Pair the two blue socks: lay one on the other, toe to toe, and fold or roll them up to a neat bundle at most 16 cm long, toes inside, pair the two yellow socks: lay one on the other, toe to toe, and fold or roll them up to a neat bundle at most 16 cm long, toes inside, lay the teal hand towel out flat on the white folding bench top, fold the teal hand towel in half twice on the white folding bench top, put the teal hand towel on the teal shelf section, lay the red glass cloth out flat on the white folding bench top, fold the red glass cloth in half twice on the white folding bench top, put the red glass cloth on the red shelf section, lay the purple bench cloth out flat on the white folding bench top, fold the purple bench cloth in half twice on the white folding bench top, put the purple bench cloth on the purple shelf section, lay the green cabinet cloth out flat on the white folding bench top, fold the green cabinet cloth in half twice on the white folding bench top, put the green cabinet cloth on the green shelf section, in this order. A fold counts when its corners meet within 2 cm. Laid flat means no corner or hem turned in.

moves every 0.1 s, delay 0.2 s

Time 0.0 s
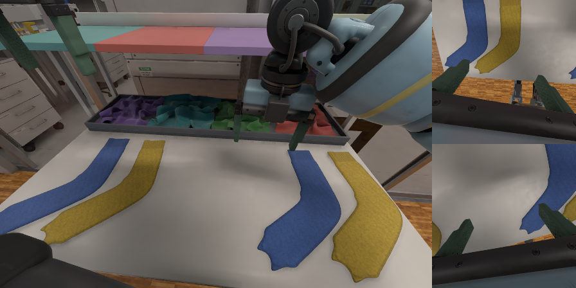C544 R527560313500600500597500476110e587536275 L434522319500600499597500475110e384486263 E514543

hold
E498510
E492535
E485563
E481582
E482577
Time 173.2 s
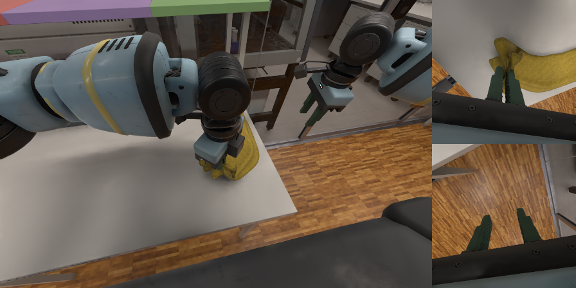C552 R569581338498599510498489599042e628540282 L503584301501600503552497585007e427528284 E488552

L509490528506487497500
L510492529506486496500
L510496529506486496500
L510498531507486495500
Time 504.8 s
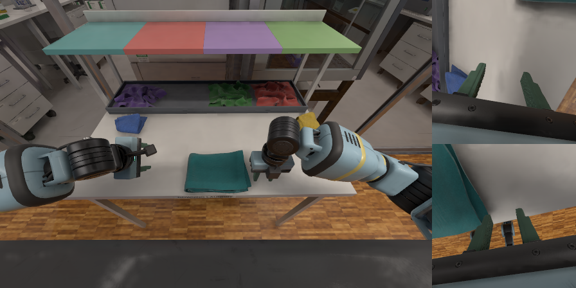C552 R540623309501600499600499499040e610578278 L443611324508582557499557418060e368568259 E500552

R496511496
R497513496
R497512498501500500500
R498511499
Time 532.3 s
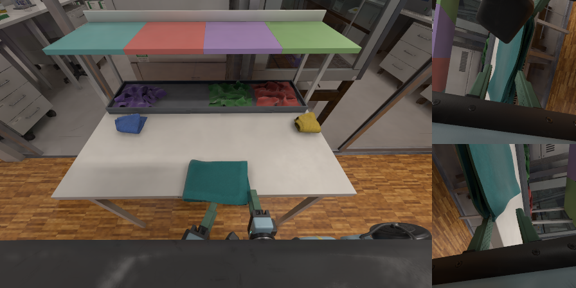C552 R530629297500524597499403524040e606604256 L500624285538517591499598482040e402614244 E500552

R500496500
hold
hold
R500500500
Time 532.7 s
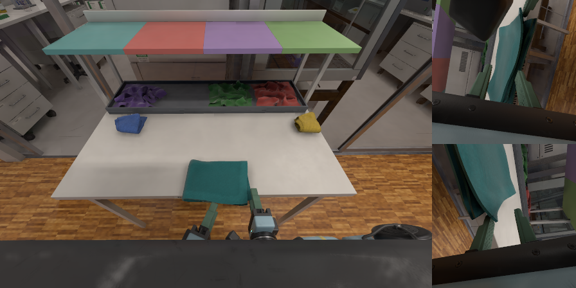C552 R530626297500524597499403524035e606604255 L500624285538517591499598482040e402614244 E500552

hold
R500500500500500500503
R499499500
R498498501500500500494
R497497501
R497498501500500501495
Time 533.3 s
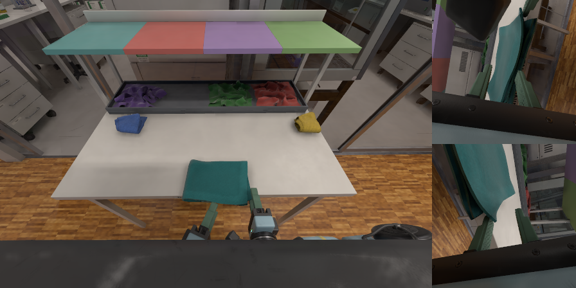C552 R530625297500524597499403524038e606604255 L500624285538517591499598482040e402614244 E500552

R496499501 L501500500
R496500501e496505495
R495501501 L500500500
R494501501500500500496
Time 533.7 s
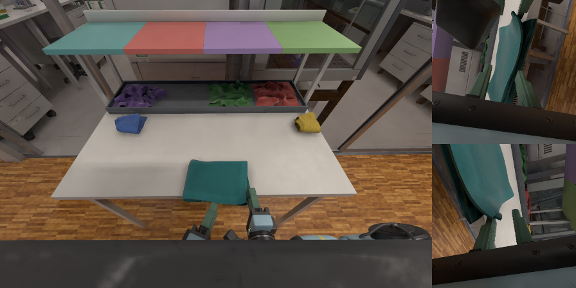C552 R528624297500524597500403524028e605604256 L500624285538516591499598482040e402614244 E500552

R494501500
R494501500
R496500500
R497500500
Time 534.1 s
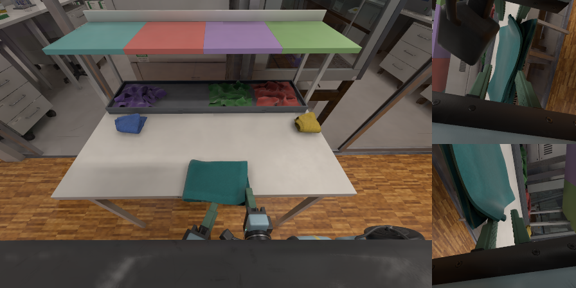C552 R526625298500524597500403524024e603606255 L500624285538517591499598482040e402614244 E500552

hold
R499500500500500500503
R500500500500500500503
R500500500500500500496
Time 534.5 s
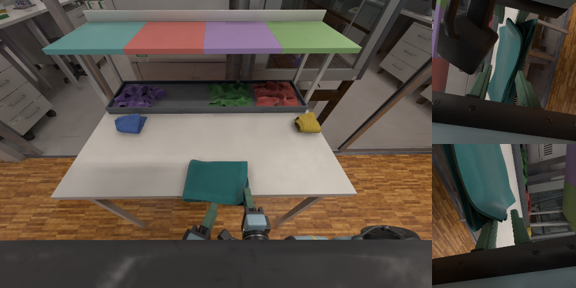C552 R525625298500524597500403524024e602607255 L500624285538517591499598482040e402614244 E500552

hold
hold
hold
hold
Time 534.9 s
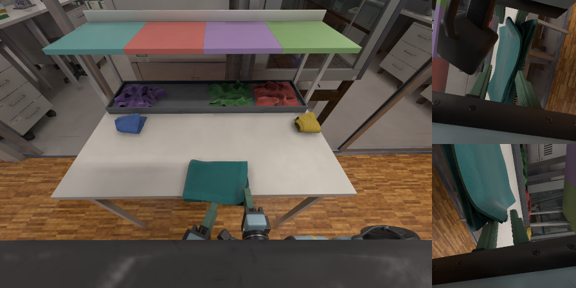C552 R525625298500524597500403524022e602607255 L500624285538517591499598482040e402614244 E500552

R501500501
R502499501500500500503
R504499501500501500503
R504499500500501500493
R504499500
R503499501500500499495
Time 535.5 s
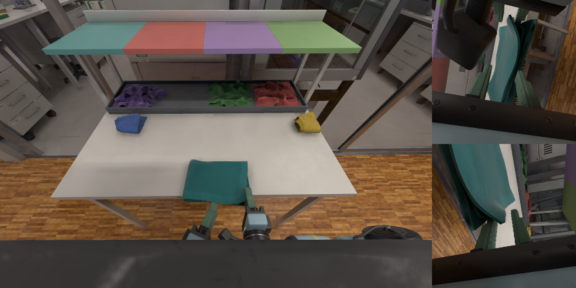C552 R526625298501524597500403524024e602607255 L500624285538517591499598482040e402614244 E500552

R502500501
R501501500500500500496
R500502499
R500502499500500500497
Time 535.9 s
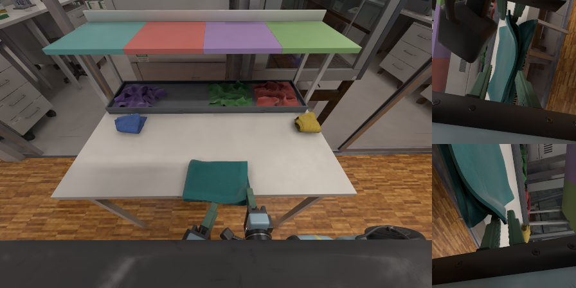C552 R527624298501524597500403524009e603606255 L500624285538517591499598482040e402614244 E500552

R500502499
R500503499
hold
hold
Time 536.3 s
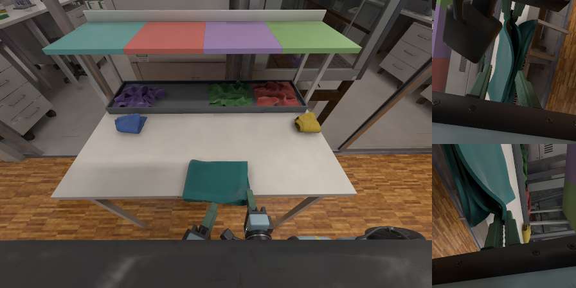C552 R527625298501524597500403524005e603606254 L500624285538517591499598482040e402614244 E500552

R500500500500500500490
hold
hold
hold
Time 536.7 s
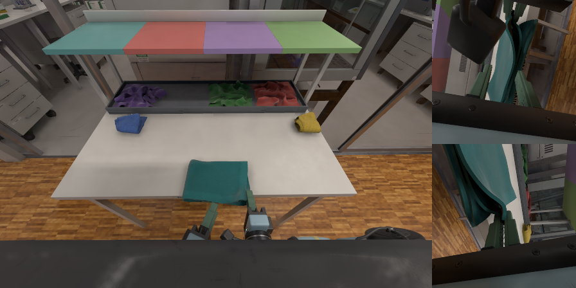C552 R527626298501524597500403524004e603607254 L500624285538517591499598482040e402614244 E500552

hold
R499498500
R499495501
R498491501
R497488501e499500499
R497487502499499500500e499502497
R497487502e499503497
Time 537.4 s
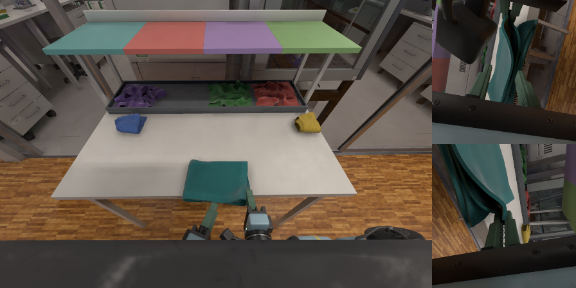C552 R527624298501524597500403524004e603607255 L500624285538517591499598482040e402614244 E500552

R496488503e497503500
R495488503501500500500
R494489504
R494490504e493504499
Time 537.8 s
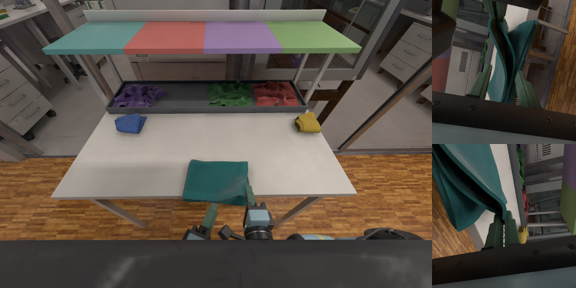C552 R525618299500525597500403525004e602607254 L500624285538517591499598482040e402614244 E500552

R495492503e495505495
R497495502e497504494
R499497502
hold
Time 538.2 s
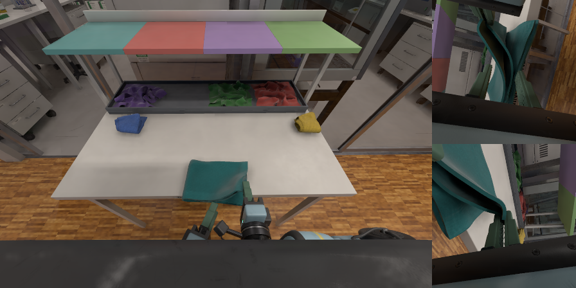C552 R523614300500525597500403525004e600609254 L500624285538516591499598482040e402614244 E500552

hold
hold
L502499500500500500508
L503498500500501500517
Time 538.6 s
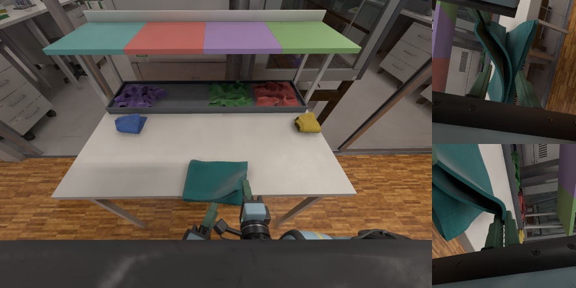C552 R523613301500524597500403524004e599609253 L500624285538517591499598482040e402614244 E500552

L506496501500503499500
L508495501500505499508
L510494502500506499500
L511493502500506499508
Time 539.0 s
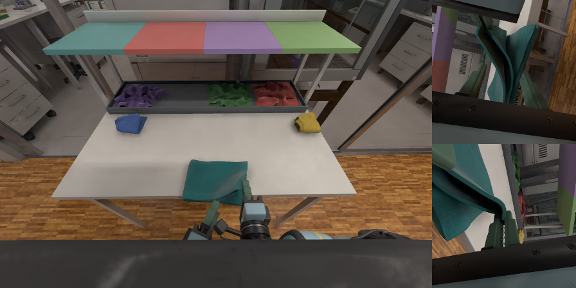C552 R523613301500524597500403524004e599609253 L502623285540516590500598483064e402614245 E500552

L512492502500506499500e501496513
L512493502500507499508
L511494503500506499500
L510495504500505499509
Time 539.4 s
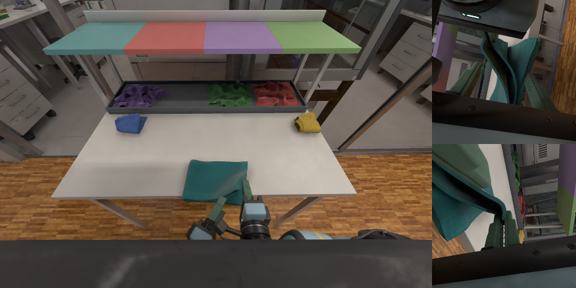C552 R523613301500524597500403524004e599609253 L507620286549516586499598483080e403613249 E500552

L508495504500504499500
L505497505
L503498507500501500500
L502499509
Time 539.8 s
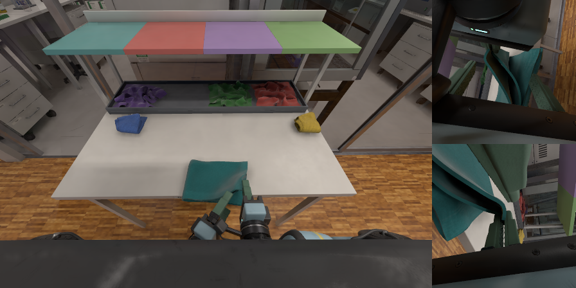C552 R523613301500524597500403524004e599609253 L510618287554515583500598483090e403611252 E500552

L501499512
L501500514
L500500515
L501500514
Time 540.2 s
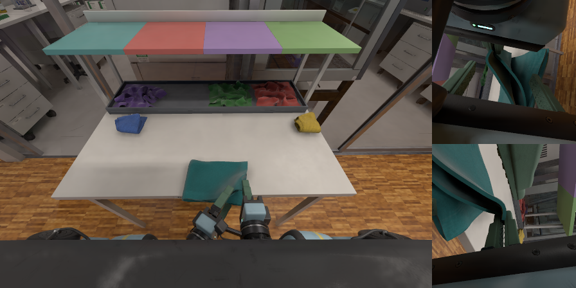C552 R523613301500524597500403524004e599609253 L511617292555515582499598483090e404610255 E500552

L500500511e500495509
L500499508
hold
hold
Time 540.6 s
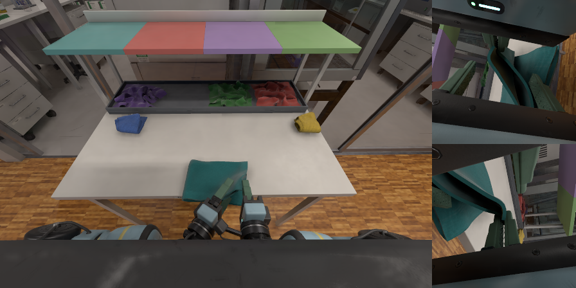C552 R523613301500524597500403524004e599609253 L512617297555515582499598483090e404609258 E500552

hold
L500500501500500500503
L500499502500499500497
L499498504500498500500
R499499500 L498497505500497500493
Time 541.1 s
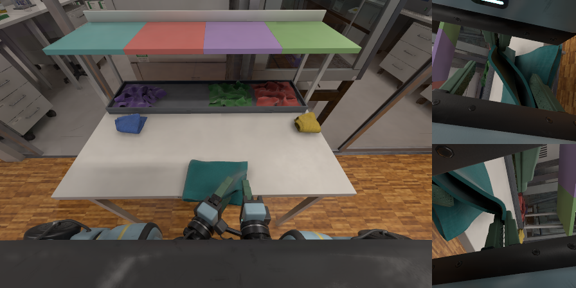C552 R523613301500524597500403524004e599609253 L512617298555515582499598483093e404608259 E500552

L497496506500496501500
L497497506500496501500
L497498505500496500500
L497498503500496500495
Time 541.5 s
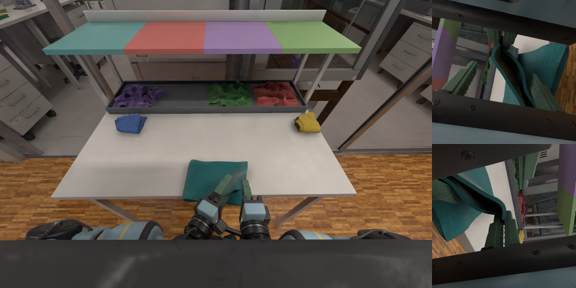C552 R522613301500524597500403524004e599610253 L511616300551515584500598483086e405609259 E500552

L496498502500495501500
L495499501500495501496
L493500501500495501500
R500501500 L492500501500494501496
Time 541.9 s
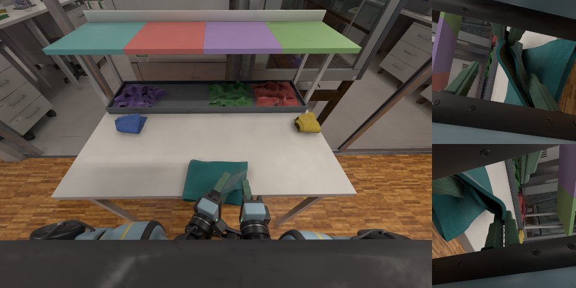C552 R522613301500524597500403524004e599610253 L509615302546516588500598483081e407610258 E500552

R501501499 L491500501500494501500
R501501499 L490500501500494501496
R501501499 L489500501500494501500
R501502499 L489500500500494501496
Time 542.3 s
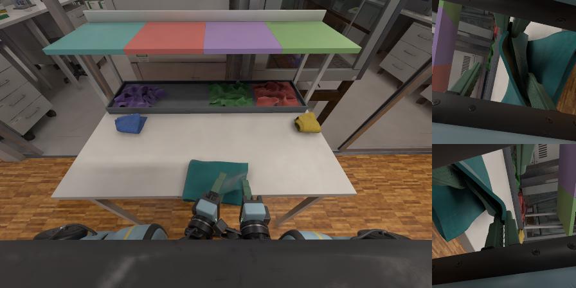C552 R523613301500524597500403524004e599610253 L506615302538516591500598482073e407611256 E500552

R501502498 L489500500500494501500
R501502499 L490500500500495501495e500501499
R501502499 L490501500500496501500e499500500
R501502499 L490501500500496501495e497500498
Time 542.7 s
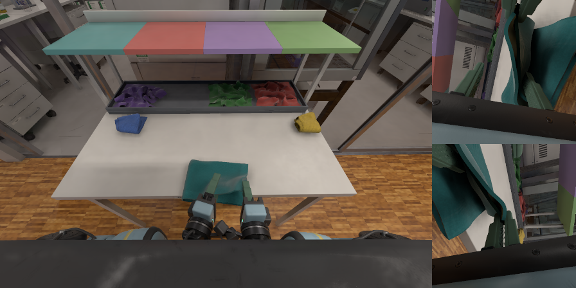C552 R523614300500524597500403524004e600610252 L501615302530517594500598482065e407612254 E500552

R501503498 L489502500500496501500
R502504498 L488503499501496501495
R502504498 L488505499500496500500
R502503498 L489505499500497500495
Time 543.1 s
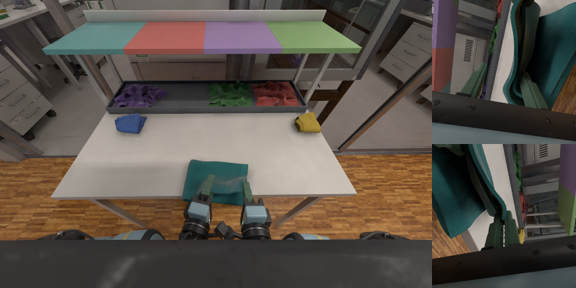C552 R523615300500524597500403524004e600610252 L497615302524517596500598482055e406612253 E500552

R501503498 L490504499500497501500
R501503499 L491503499500497501495
R501503499 L494502499
L496502499
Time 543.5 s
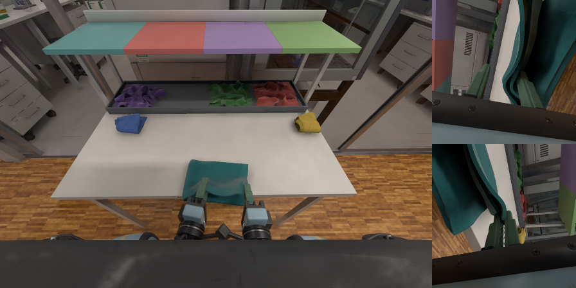C552 R524616299500524597500403524004e601610251 L492617302519517597500598483045e404612251 E500552

hold
hold
hold
hold
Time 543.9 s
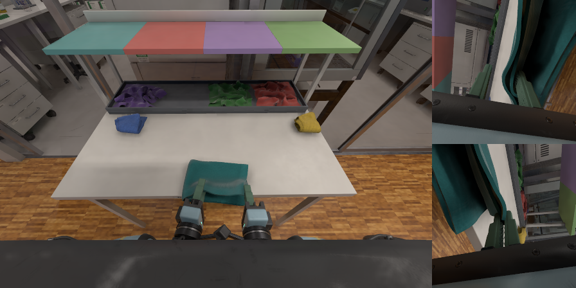C552 R524617299500524597500403524004e601610250 L490618301518517597500598483041e403612250 E500552

hold
L500501500500499500492
L500502500500499500484
L500502500
L500503500500500500491
L499504500
L499504500500500500492
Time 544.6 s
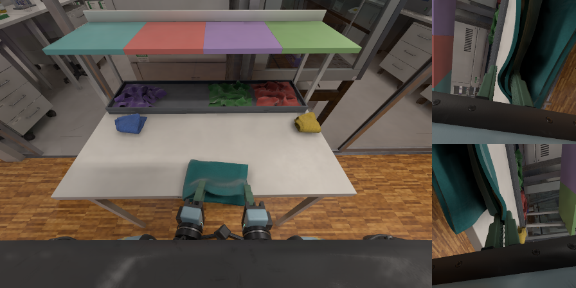C552 R524617299500524597500403524004e601610250 L490619301517517597500598483025e403613250 E500552

L500504500500500500492
L500504500
L500503500
hold
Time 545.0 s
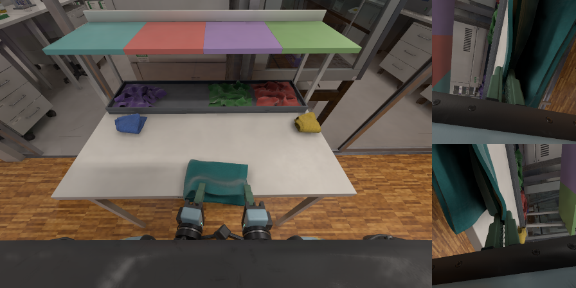C552 R524617299500524597500403524004e601610250 L490621301517517597500598482007e403613249 E500552

L500501500
hold
hold
hold
hold
